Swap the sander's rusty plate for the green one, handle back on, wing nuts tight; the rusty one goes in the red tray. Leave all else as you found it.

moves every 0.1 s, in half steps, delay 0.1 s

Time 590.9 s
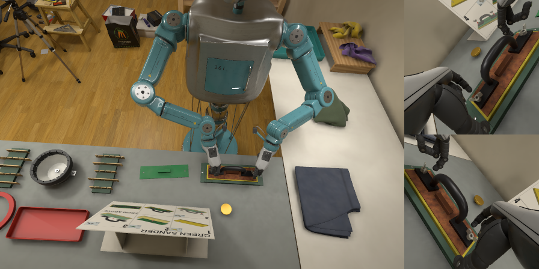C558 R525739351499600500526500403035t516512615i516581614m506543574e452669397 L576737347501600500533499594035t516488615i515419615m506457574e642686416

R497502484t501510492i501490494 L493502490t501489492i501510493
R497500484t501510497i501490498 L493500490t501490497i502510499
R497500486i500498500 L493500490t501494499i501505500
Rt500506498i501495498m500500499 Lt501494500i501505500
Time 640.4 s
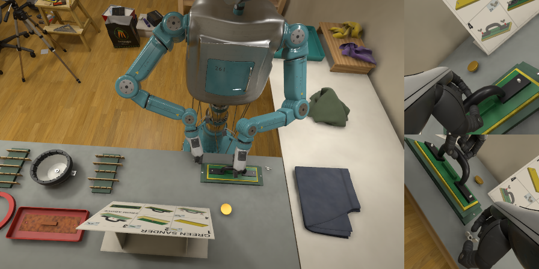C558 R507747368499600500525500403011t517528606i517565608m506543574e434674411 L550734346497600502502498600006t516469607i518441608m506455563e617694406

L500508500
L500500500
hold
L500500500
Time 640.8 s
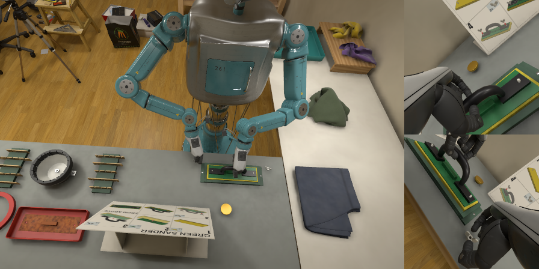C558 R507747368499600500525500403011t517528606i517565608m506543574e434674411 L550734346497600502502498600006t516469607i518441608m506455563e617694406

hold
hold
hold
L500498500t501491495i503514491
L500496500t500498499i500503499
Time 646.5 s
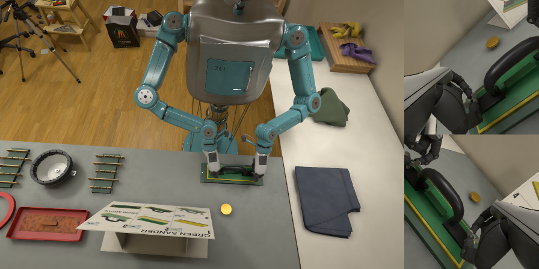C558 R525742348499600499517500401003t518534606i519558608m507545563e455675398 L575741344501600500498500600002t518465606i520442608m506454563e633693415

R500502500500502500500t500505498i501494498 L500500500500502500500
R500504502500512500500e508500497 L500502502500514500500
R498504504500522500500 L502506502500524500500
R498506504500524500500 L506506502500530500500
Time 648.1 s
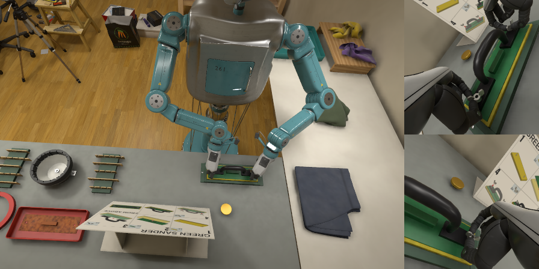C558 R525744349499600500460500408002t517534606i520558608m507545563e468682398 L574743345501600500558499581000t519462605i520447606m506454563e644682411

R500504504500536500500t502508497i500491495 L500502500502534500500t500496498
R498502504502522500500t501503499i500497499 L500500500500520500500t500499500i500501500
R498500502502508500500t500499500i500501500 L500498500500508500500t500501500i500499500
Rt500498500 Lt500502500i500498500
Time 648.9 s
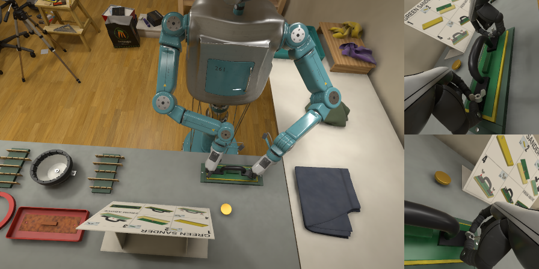C558 R525743349500600501445500416008t517531606i520561608m507545563e472683398 L574742345501600500571499570001t519465606i519444606m506454563e645679409

R497450508500488500500t499487501i497515500m500498507 L500454504500498500500t498515500i498483501m500500506
R497458510500478500500t497485507i496517506m500499507 L502462506500492500500t497517504i497482504m500500506
R497480510500470500500t498485514i497517515m500500506e464482496 L501480510500486500500t496517511i498482512m500500506
R497492508500466500500t499483516i498517516e464482498 L501490512500480500500t498516515i499484517m500501505
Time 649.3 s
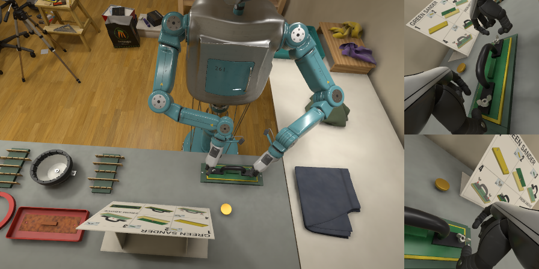C558 R524735351500600500456500410032t515515611i516580612m507543571e465680397 L575735346501600500568499573028t517482609i516424610m506455570e648677410

R497494508500466500500t502488510e464484500 L501492512500480500500t502516513i500486513
R497494512500464500500t502493504 L501492512500480500500t502510507
R495492514500464500500t500497501 L501492514500480500500t501505502i500497501
R495494512500466500500t500499500 L499492514500480500500t499501500m500500501
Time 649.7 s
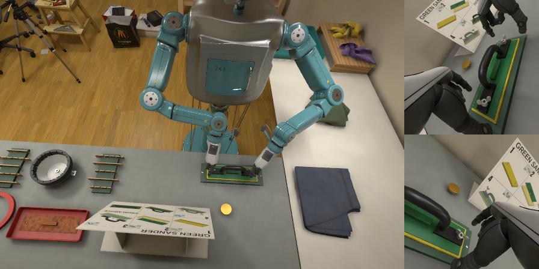C558 R524734353499600499484499401054t516500625i515594626m507544574e457676397 L575733349501600500555500584054t517500624i515406625m506456574e648679413

R495496512502466500500t499499500 L499494514500480500500
R495494512502464500500 L501494516500478500500t499501500
R495494512500464500500 L501494516500480500500
R495494512500466500500 L501496516500482500500
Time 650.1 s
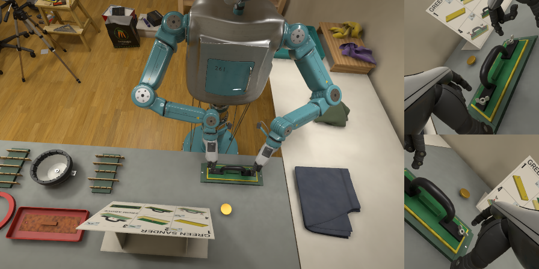C558 R523733356499600500507500400055t515499624i515594626m507544574e450673399 L575731352501600500543500590054t516501624i515406625m506456574e648681415

R497496512500468498500e470478504 L501496512500482500500
R497496508500480498500e480484501 L501498508
R498498502
L502500500
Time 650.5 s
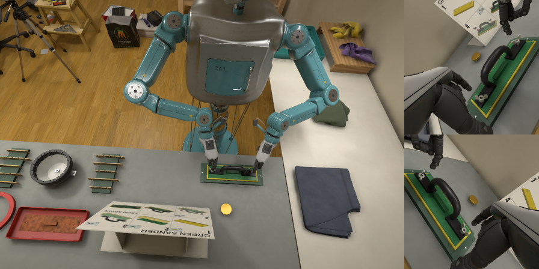C558 R522732358500600499525499403055t515499624i515594626m507544574e445671399 L576731354501600500534500594055t515501624i515406625m506456574e648683416

hold
L500500498t500497500i500504500
L495508492500510494500t500495499i500506496
L489514487499522488500t500494497i500508492
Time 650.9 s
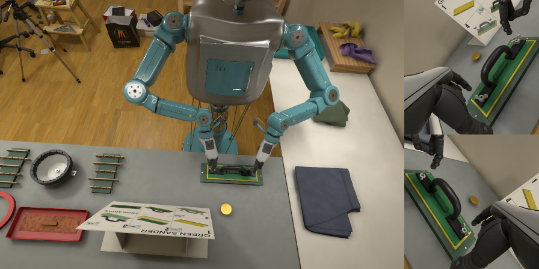C558 R522732357500600499525500403055t515499624i515594626m507544574e445671399 L576731354501600500535500594052t515500624i515409625m506456574e647683415

L487514483497526486500t500492492i500510485
L487514483497526486500t501488483i501511486
L487514481499528488500i501510491
L487516483499528488500t500489490i501510497
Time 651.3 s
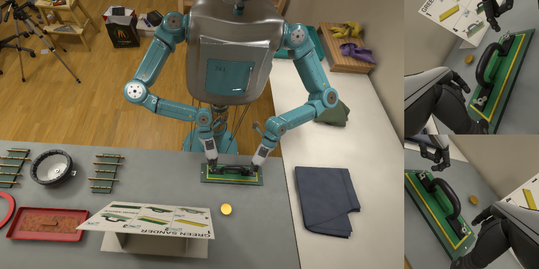C558 R522732357500600499525500403055t515499624i515594626m507544574e445671399 L573734350512599497554496584030t517485610i516424608m506456574e644682410

L491522485499522488500t500490497i501510500
L495526490499518492500t501488499i501505500
L498526494498510496500t501491500i501505500
L502524498t500502500i501502499m500500499
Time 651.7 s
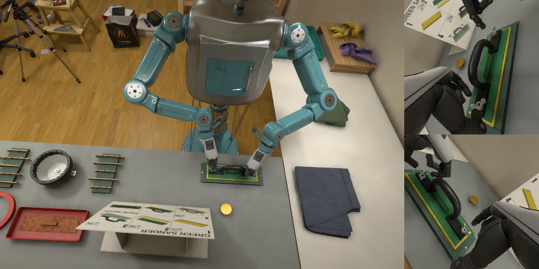C558 R522732357500600499525500403055t515499624i515594626m507544574e445671399 L571739347518598494564493576015t517474606i517433608m506456574e641682408

L504522500t499507500i500502500m500501500e500500500
L504518498t500501500m500501500e500498500
L502510498m500500501
Lt501496500m500499500
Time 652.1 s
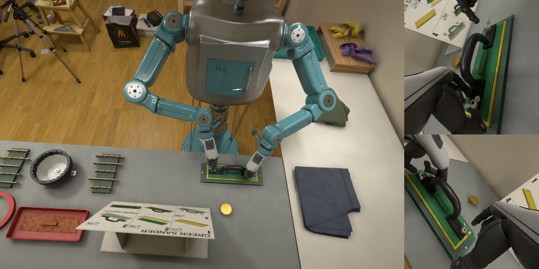C558 R522732357500600499525500403055t515499624i515594626m507544574e445670399 L572743347518598494564493576015t517476607i518435608m506457574e641682408

Lt500497500i500501500
Lt500497499i501505499m500500498
Lt500499500i500502500m499500500
Lt500496500i500505500m500500501
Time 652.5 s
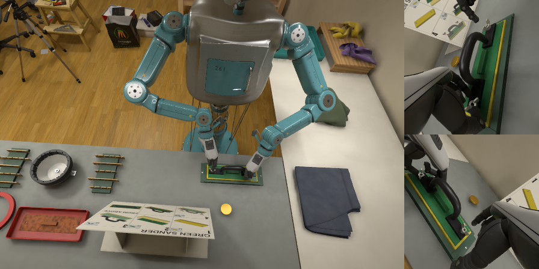C558 R522732357500600499525500403055t515499624i515594626m507544574e445670399 L572743347518598494564493576010t517472606i518437608m506456573e640682408

Lt500496500i500505500m500500501
Lt500499500
Lt500502500i501505500
Lt500501500i500501500
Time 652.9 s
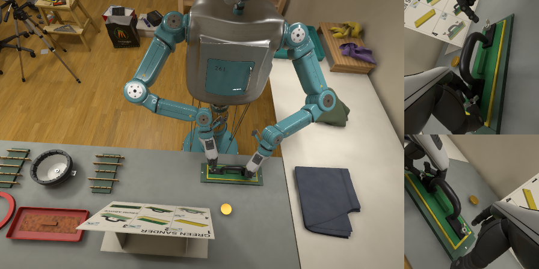C558 R522732357500600499525500403055t515499624i515594626m507544574e445670399 L572743347518598494564493576005t517470607i518442608m506457574e641682408

Lt501495498i501504498m500500498
Lt501490496i501506495m500500497
Lt501489495i502509494m500500497
Lt500492496m500500497
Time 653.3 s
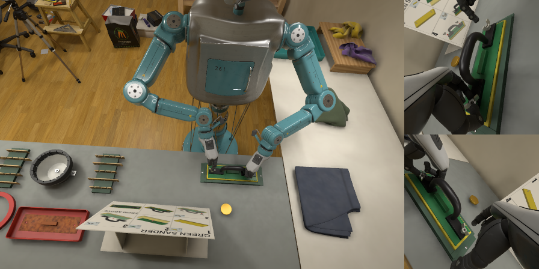C558 R522732357500600499525500403055t515499624i515594626m507544574e445670399 L572743347518598494564493576002t518467605i518443608m506456572e641682408

Lt500491497i502512494m500500497
Li502512493m500500497
Lm500500497
Lt500491496m500500497
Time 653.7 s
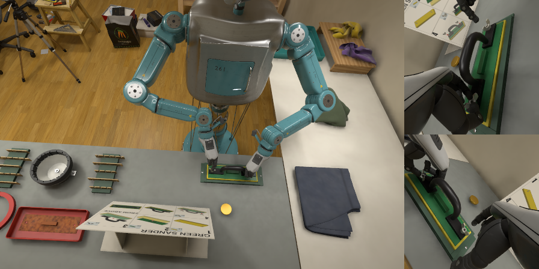C558 R522732357500600499525500403055t515499624i515594626m507544574e445670399 L572743347518598494564493576001t519466606i520443609m506456568e641682408

hold
Lm500500497
hold
L500498500
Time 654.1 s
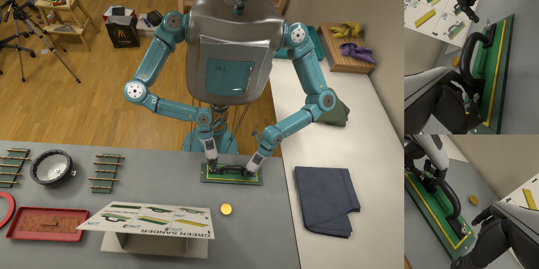C558 R522732357500600499525500403055t515499624i515594626m507544574e445670399 L572743347518598494564493576001t518466606i522443609m506456565e641682408

L500496500m500499498
L500492500
L500488500
L498486500
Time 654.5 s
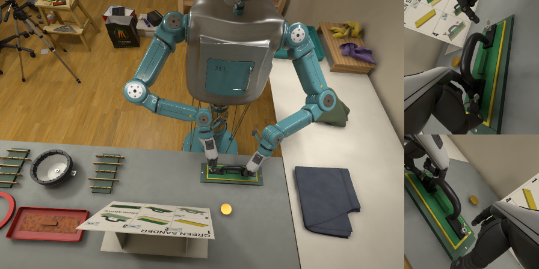C558 R522732357500600499525500403055t515499624i515594626m507544574e445670399 L572742347518598494564493576002t518466606i522443609m506455563e641682408

L498490498
hold
L500500500
hold
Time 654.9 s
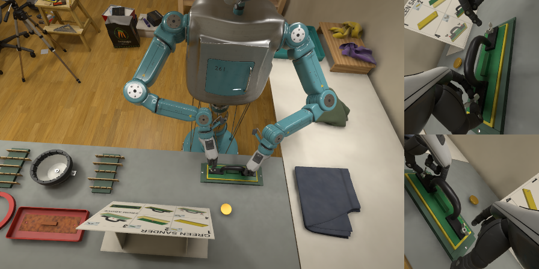C558 R522732357500600499525500403055t515499624i515594626m507544574e445670399 L572740347518598494564493576002t518466606i522443609m506455563e641681408

L502500500500498500500
L504500498502488506500
L504500496503476514500
L504502496505470516500
L506502498505468516500
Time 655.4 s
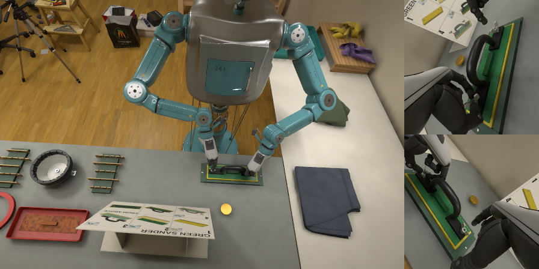C558 R522732357500600499525500403055t515499624i515594626m507544574e445670399 L572740346512599497555496583002t518466606i522443609m506455563e641683410

L506502496505468516500
L506502496505470516500
L504502498503470518500
L504500496503468518500
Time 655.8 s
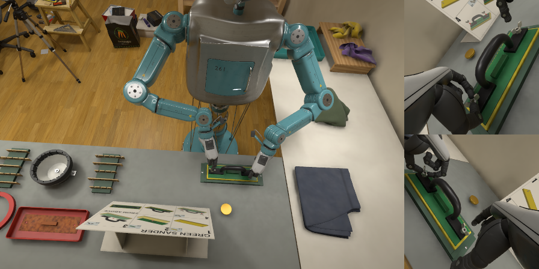C558 R522732357500600499525500403055t515499624i515594626m507544574e445670399 L574741346500600502535498594002t518466606i522443609m506455563e641686413

L506502498505468516500t501492496i499512491
L506502498505470514500
L504504500503478512500
L502508500501486508500t501493497i497511493
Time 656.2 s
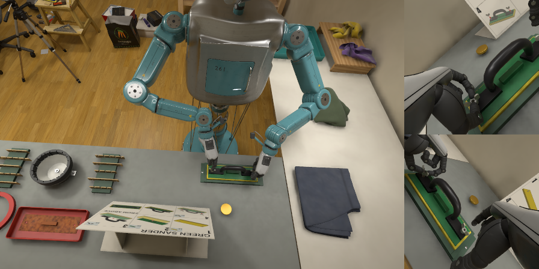C558 R522732357500600499525500403055t515499624i515594626m507544574e445670399 L575741345486599504512498599002t519466606i524444608m506455563e641689417

Lt500497499i496508495
L500502500500498500500i498506496
Lt500497498i501505497
hold
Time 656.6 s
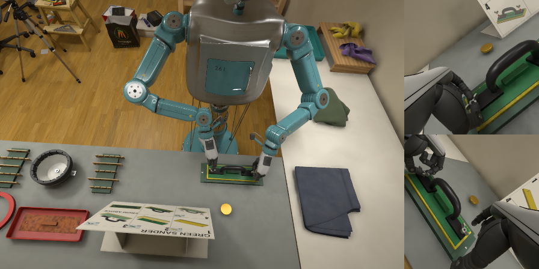C558 R522732357500600499525500403055t515499624i515594626m507544574e445670399 L575742345484599504509498600002t520467607i519444608m506455563e641690417

hold
L498500500
L496498498
hold
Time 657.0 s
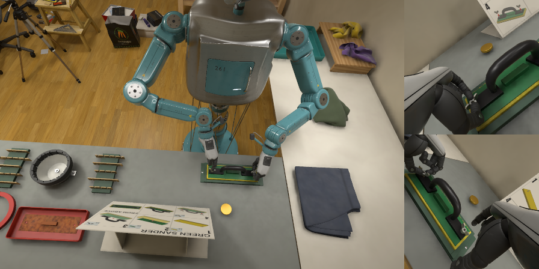C558 R522732357500600499525500403055t515499624i515594626m507544574e445670399 L574742345485599504509498600002t520467607i518444608m506455563e640690417

hold
hold
L500500500500500504500
L500502500502500506500
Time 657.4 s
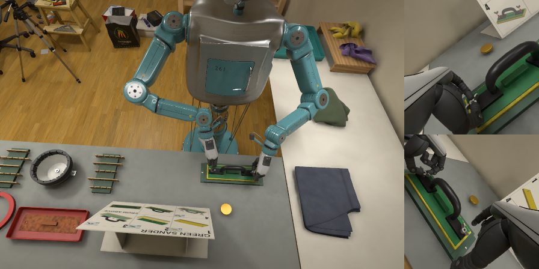C558 R522732357500600499525500403055t515499624i515594626m507544574e445670399 L574742345484599504509498600002t520467607i518444608m506455563e640690417

L500504500504500506500
L500504498504500506500t498497498
L500504500503500508500i501507496
L500504500505500512500i501506496
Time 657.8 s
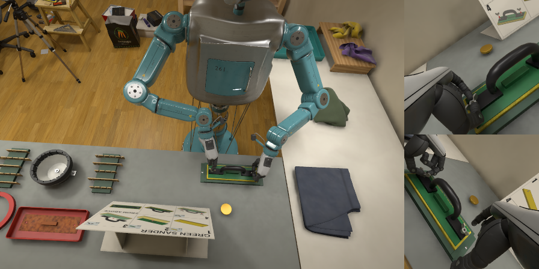C558 R522732357500600499525500403055t515499624i515594626m507544574e445670399 L574742345477597507509495599002t520467607i518443608m506455563e641689418

L500504500505500512500
L502504500503500510500i501507496
Lt498496498
L500504500502500502500t498494497i502509495
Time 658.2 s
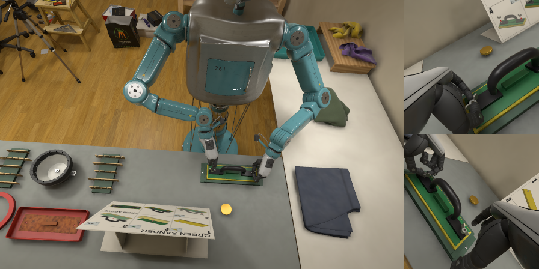C558 R522732358500600499525500403055t515499624i515594626m507544574e445670399 L574742345471595508510494599002t520467607i518443608m506455563e642689418

Li502510494
Lt498492496
L500504502500502498500t499491495i503511493
L500506502500516498500
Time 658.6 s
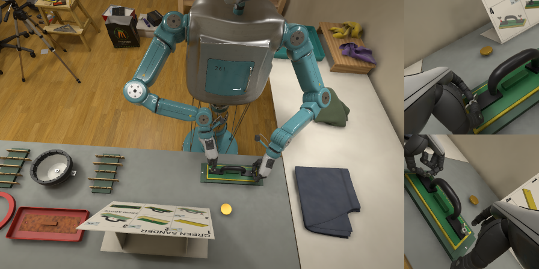C558 R522732358500600499525500403055t515499624i515594626m507544574e445670399 L574743345472595510511493599001t519466606i524444608m506455563e642689418

L498506500500530500500i500511493e511476481
L496504498500536500500t500492496i494509494
L496504498500538500500
L500506498500538500500
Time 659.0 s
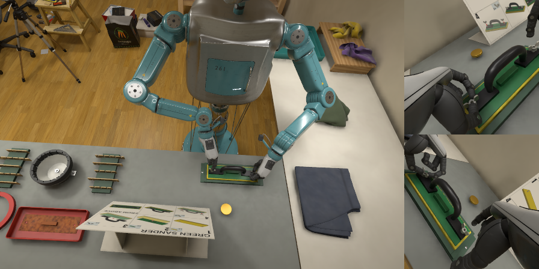C558 R522732358500600499525499403055t515499624i515594626m507544574e445670399 L573742345474595516534494594002t517466607i518443608m506455563e644684414

L502508498502538498500
L502508498502538498500
L502506500500536500500t500493496i502509495
L502506500500522500500t499497499i500503499
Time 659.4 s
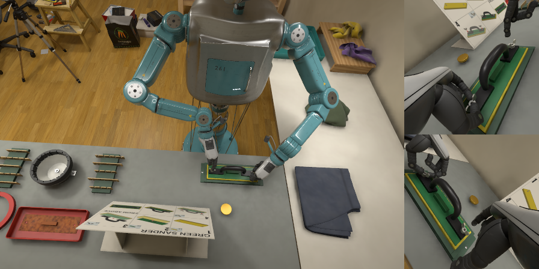C558 R522732358500600499525500403055t515499624i515594626m507544574e445670399 L573742345479595522557494582002t519467607i519443607m506455563e643680409

L502504500t499500500i500499500
L502502500500502498500t499501500i500498500
Lt499502500i499497500
L502498500t499503500i499497500
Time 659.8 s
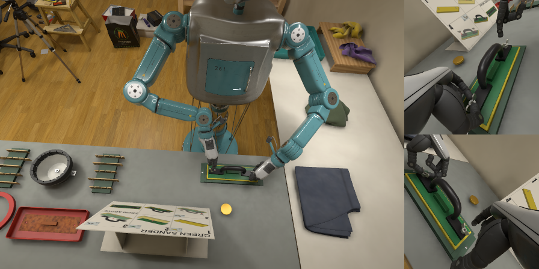C558 R522732357500600499525500403055t515499624i515594626m507544574e445670399 L573742345481595523560493579004t519468607i518441607m506455563e643680408

L504488502t499507501i499494500m500500502
L503466508498498498500t499511501i499489500m500501506
L505450516494492494500t497513500i498485500m500502507
L505456520489484487500t497515506i497483506m500501507
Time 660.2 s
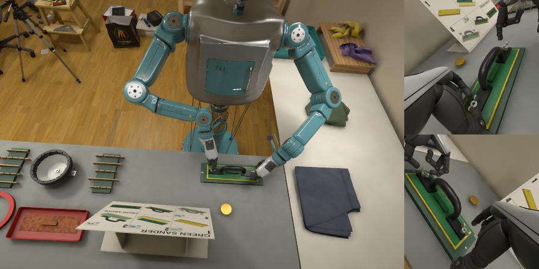C558 R522732357500600499525500403055t515499624i515594626m507544574e445670399 L574736347482596521558493581021t517479608i517430607m506457568e647677410

L503474522487480483500t498514512i498482514m500500506
L500486524485478481500t499515515i499483516
L502488526483476481500t503512510i501491510
L502488526483476481500t502506505i501495504
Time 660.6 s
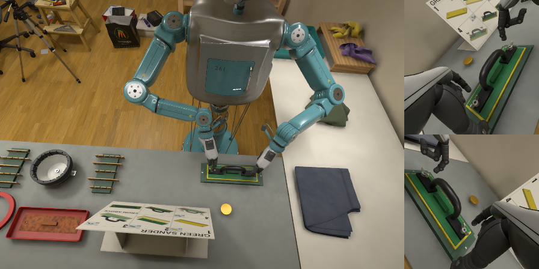C558 R522732357500600500525500403055t515499624i515594626m507544574e445670399 L575732352493599508543496590050t515498623i515408624m506457574e649678414

L503490522485478483500t501502501i500498501
L501494512491486489500t500501500
Lt499502500
Lt498501500
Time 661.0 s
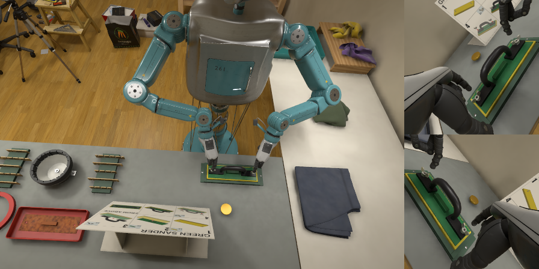C558 R522732357500600499525500403055t515499624i515594626m507544574e445670399 L576730354501600500533500594054t517500624i515406625m506457574e648681415

Lm500500501
R502502504 L500502500
R506514524 L506516494
R509526545 L513532491
R510532535 L508534493
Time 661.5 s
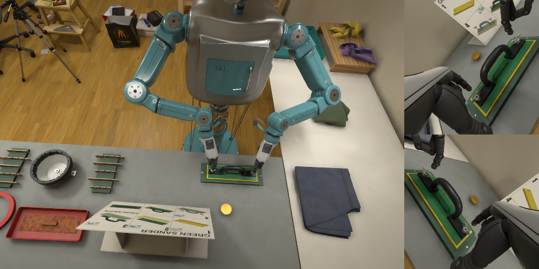C558 R523734361500600500525500403055t515499624i515594626m507544574e446673401 L577733353501600500533500594054t515501624i515406625m506457575e648681416

R507530512 L498528498
R508518495 L486514503
R511506483 L481504511e492504493
R512500477 L485498519
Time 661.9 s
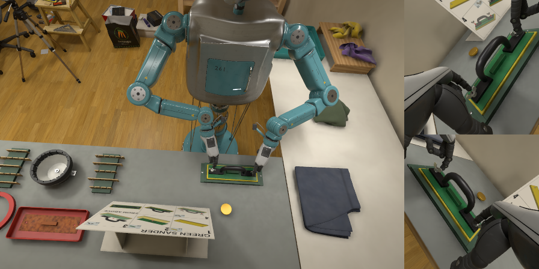C558 R525739362500600499525500403055t515499624i515594626m507544574e448676401 L575737354501600500533499594054t515501624i515406625m506457575e647683416

R506500474 L490498523
R494498474i500502499 L498500526
R484498475 L506502526
R475500482i499506499 L517500523i501504501
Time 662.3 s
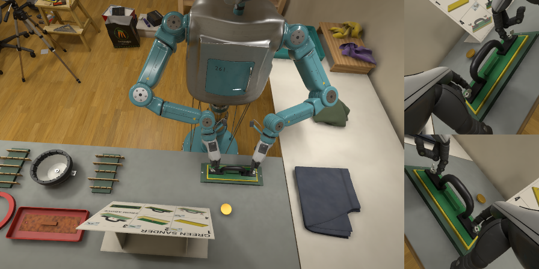C558 R525739358500600500525500403053t515499624i516590626m507544574e449675400 L574737358501600500533500594056t515501624i514402625m506457575e648684418

R470500492i499506499e480486503 L525500518i501506501
R470500502i498505499 L530500508i500507501
R473500510 L530502496i499508501
R481502519 L527502484
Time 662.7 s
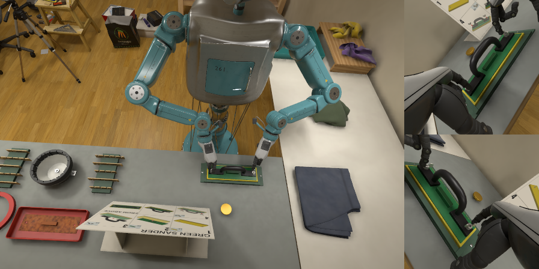C558 R520739358500600499526499403057t515499624i516599625m507544574e444673401 L579737360500600500534500594053t515501624i516407626m506457575e652681420

R488502525i498498500 L520502475
R500502528i498496501 L510502471
R510500527i499494501 L496500472i499497500
R521502521i500492502 L486500475i499495500
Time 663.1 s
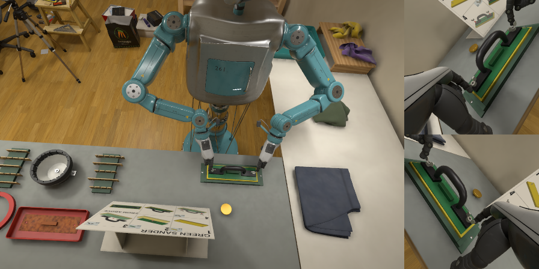C558 R519739362500600499525499403058t515499624i513601624m507544574e443674403 L581737355501600500534499594051t515501624i515412626m506457575e652680419

R527502516i501491502 L477500482i499494499
R530502506502498500500i503491502 L472500492i499492499
R534500496i504492502 L470500500i500491499
R527500484i505495501 L473502510i502493499
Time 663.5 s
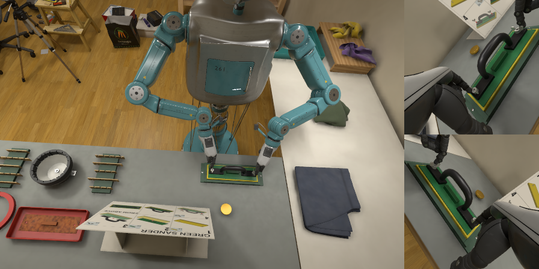C558 R524739363499600500524500403053t515499624i513590626m507544574e447676402 L577737353501600500533500594054t515501624i513406626m506457575e647683416

R518500475 L477502521i502496499
R504498472i503503500 L484502527i503499500
R492498473i501505499 L494502530
R483500477i500507499e490486495 L506502530i503503501
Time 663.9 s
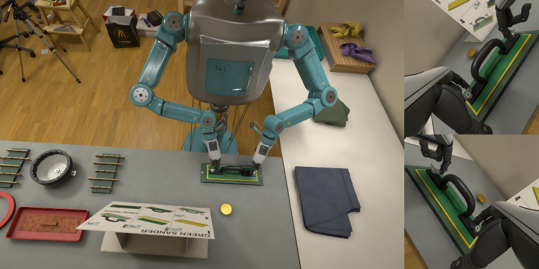C558 R526739359499600500525500403051t515499624i517586626m507544574e449675400 L574738357501600500533500594057t515501624i514400624m506457575e647684417

R477500482i499509499 L516500525i502505501
R470500492i499509499 L523500514i501507501
R468500504i498508499 L528500504i500508501
R471500514i498505499 L528500494i499508501
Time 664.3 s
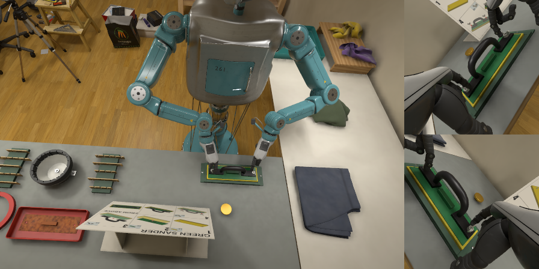C558 R522739357500600500526500403056t515499624i518595625m507544574e446673401 L577738361500600500534500594056t515500624i517401625m506457575e651683420

R481500521 L527500484
R490502525i497498500 L520500475i498504501
R498502526i497495501 L510500471i497501500
R510502525i497493501 L498500470i497498500
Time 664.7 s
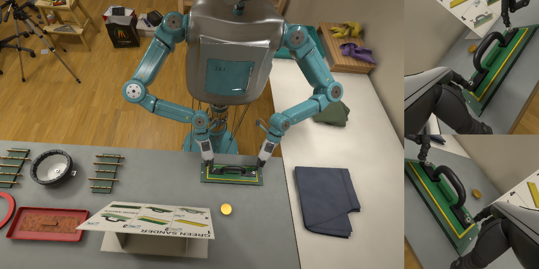C558 R518739361499600500525500403059t515499624i516601624m507544574e443674403 L581738357501600500534499594052t515500624i517411626m506457575e652681420

R519502523i499492501 L486500473e483500477
R527502516i500491502 L477498480i498494499
R530502506i502491502 L473498490i499492499
R528500496i503493502 L470500502i500491499
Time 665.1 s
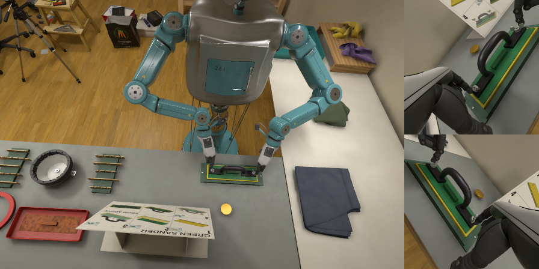C558 R522739364499600500524500403056t515499624i512595625m507544574e446676403 L579738353501600500533499594051t515500624i513412626m506457575e648682416

R525500488i504495501 L469500512i501492499
R521500481i505498501 L477500521i502495499
R516502477i505502500e513492487 L488500525i503498500
R500500472i503506500e503486490 L500502526i503501500
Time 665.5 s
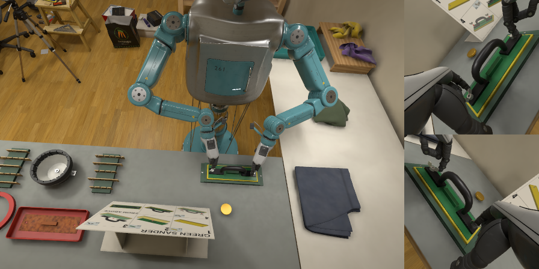C558 R525739360499600500524500403051t515499624i516586626m507544574e449676400 L574737356501600500533500594057t515500624i514400624m506457575e646684416

R488500475i502508499e492488495 L506502526i503503501
R477500482i501511499 L517502521i502506501
R470500492i500511498 L523502514i501507501
R472500500i499508499 L524502504i500508502
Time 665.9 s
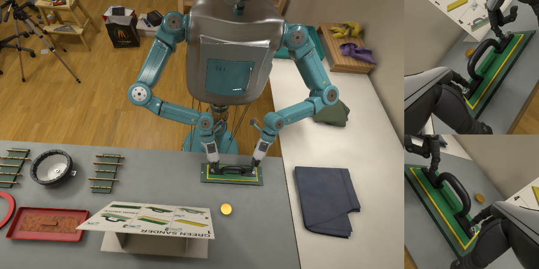C558 R522739357500600500526500403055t515499624i520594626m507544574e447674400 L577738360500600500534500594057t515500624i517400624m506457575e650683419

R478500505i498505499 L520502495i498508502
R486500505i497502500 L514502495i498508501
Ri496499500
Ri496496500 Li497504500
